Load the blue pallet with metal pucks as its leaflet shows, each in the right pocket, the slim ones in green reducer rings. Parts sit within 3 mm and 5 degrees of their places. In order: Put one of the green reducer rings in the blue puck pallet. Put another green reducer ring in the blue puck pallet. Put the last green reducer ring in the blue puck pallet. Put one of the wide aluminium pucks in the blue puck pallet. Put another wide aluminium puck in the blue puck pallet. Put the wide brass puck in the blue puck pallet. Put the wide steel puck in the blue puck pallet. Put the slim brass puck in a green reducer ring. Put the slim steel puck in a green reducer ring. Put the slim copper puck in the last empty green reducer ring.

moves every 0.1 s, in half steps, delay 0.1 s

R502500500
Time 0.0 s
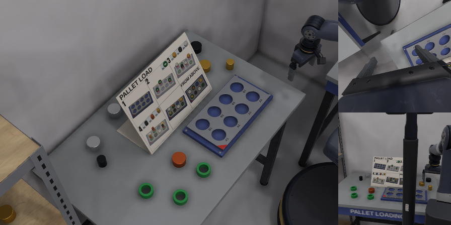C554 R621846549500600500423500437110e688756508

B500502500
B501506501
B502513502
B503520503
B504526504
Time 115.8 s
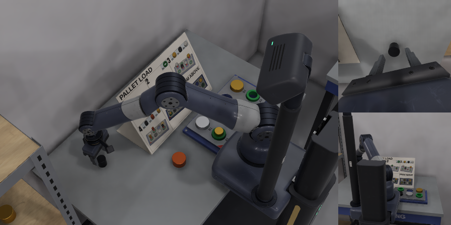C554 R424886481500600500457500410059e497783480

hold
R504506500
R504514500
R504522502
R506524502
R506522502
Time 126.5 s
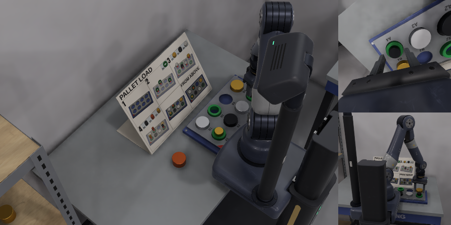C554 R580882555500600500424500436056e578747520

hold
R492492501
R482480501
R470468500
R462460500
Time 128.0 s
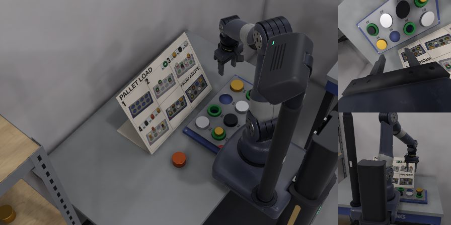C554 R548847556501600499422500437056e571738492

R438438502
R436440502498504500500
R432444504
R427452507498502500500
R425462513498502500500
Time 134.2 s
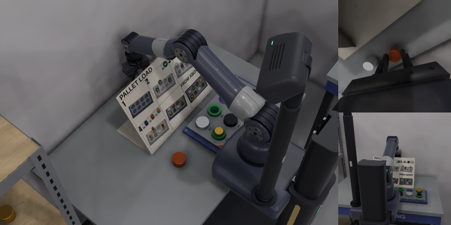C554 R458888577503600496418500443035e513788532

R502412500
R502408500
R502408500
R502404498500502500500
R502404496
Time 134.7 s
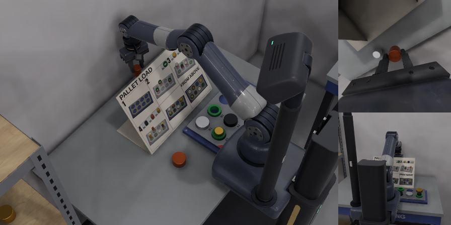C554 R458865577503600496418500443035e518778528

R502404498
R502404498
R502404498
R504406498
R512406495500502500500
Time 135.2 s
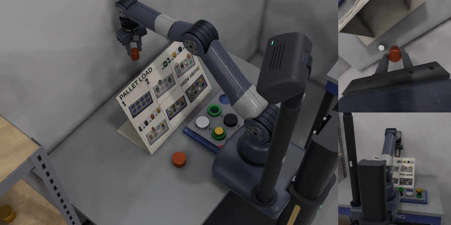C554 R458839576503600496418500443035e521771525

R525412490
R545426479
R566444470
R579462463500502500500
R583480461
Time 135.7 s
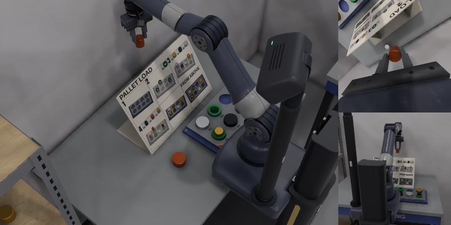C554 R467818572503600496417500444035e530760519

R583490459
R583494459500502498500
R585496459
R585498457
R587498457
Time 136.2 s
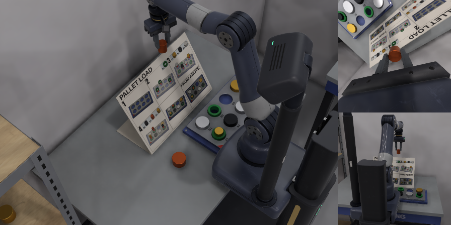C554 R490816561503600496416500445035e549745505

R585502459
R583514461500502500500
R579528463
R572542467
R562556472
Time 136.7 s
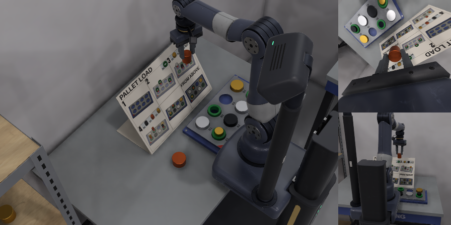C554 R513820549503600496416500446035e565739491

R552566477
R543574481
R539578482500502500500
R537578484
R535580484
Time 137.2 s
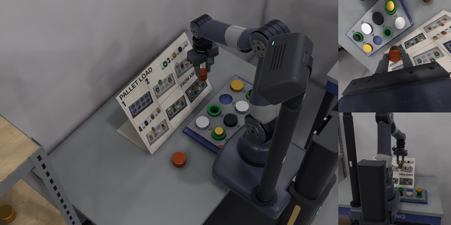C554 R526840543503600496415500447035e569738488

R535580484
R535578486
R533572488
R529566488
R523560489
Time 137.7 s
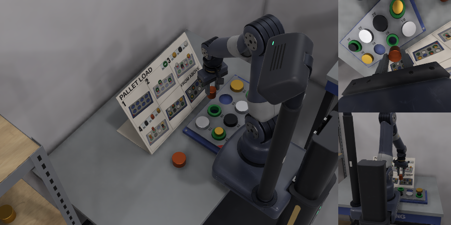C554 R536863539503600496415500447035e564740496

R512552493
R506542496
R502532498
R502522498
hold
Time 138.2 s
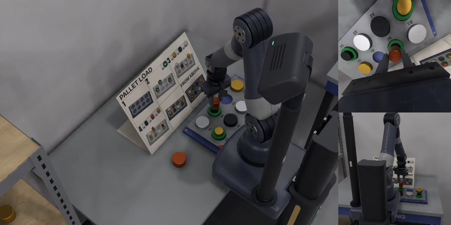C554 R539877537503600496415500447035e558743507

R502500500
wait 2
R500496500
hold
R500498500
R498498500
hold
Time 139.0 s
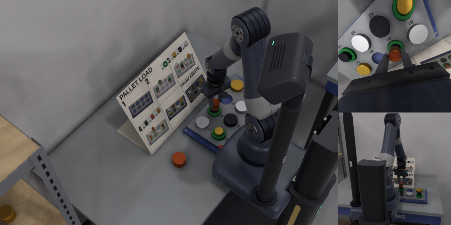C554 R539879537503600496415500447035e557744509

hold
hold
R502502500
R502508498
R502508498
R500506498
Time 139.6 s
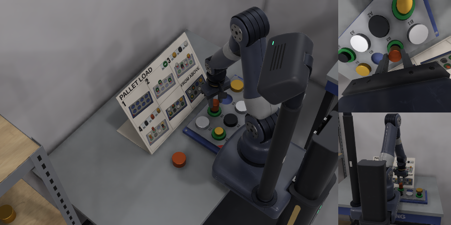C554 R539880537503600496415500447035e556745510

hold
hold
hold
R502498500
R500500498
R500504498
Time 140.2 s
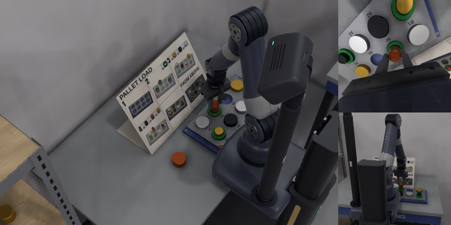C554 R539881537503600496415500447035e556745511

R500506500
R502508500
R502510500
R502510500
R500510500
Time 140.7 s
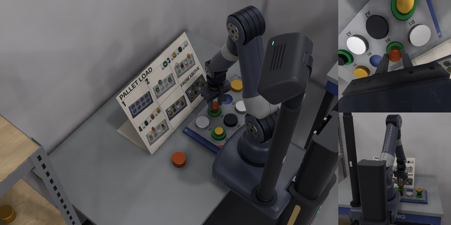C554 R539884537503600496415500447035e554747513

R500510500
R502510500
R502508500
R500506500
hold
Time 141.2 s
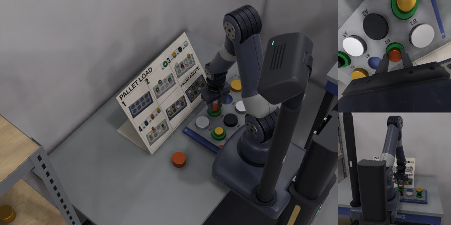C554 R539887537503600496415500447035e552749516

hold
R502496498
hold
R502500500500502500520
hold
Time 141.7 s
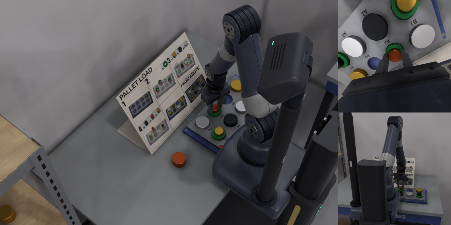C554 R539888537503600496415500447035e552749517

hold
hold
R500496498
R500486498
R502472498
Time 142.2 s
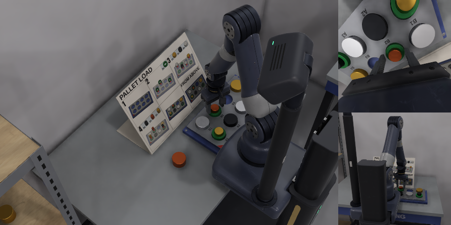C554 R539887537503600496415500448055e552749517

R502456500
R502440500
R502424500
R502412500500500500540
R500414500500500500540
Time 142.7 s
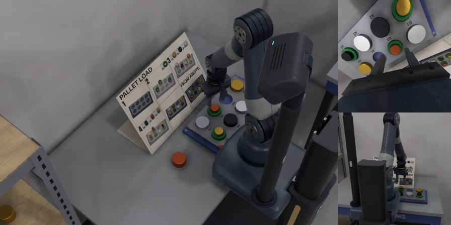C554 R539874537503600496415500448055e560742503

R500424500498500498540
R500436500498500498540
R500448500
R500462500
R502474500
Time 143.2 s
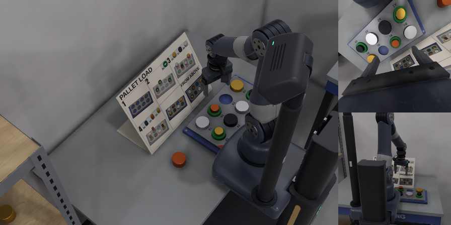C554 R539854537503600496415501448097e571738487

R502486502
hold
R500500500
hold
hold
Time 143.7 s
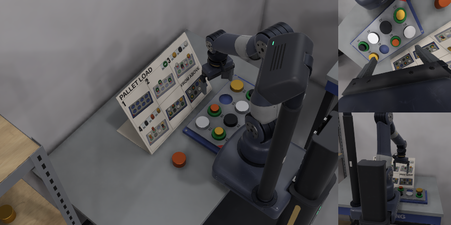C554 R539850537503600496415501448110e572738485

hold
hold
hold
R502500500
hold
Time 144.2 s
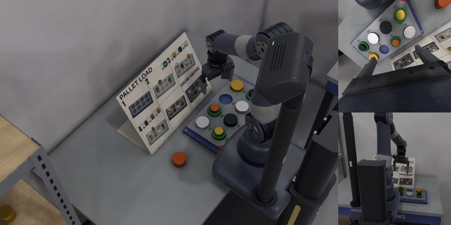C554 R539850537503600496415501448110e572738485

hold
hold
hold
hold
hold
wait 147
done
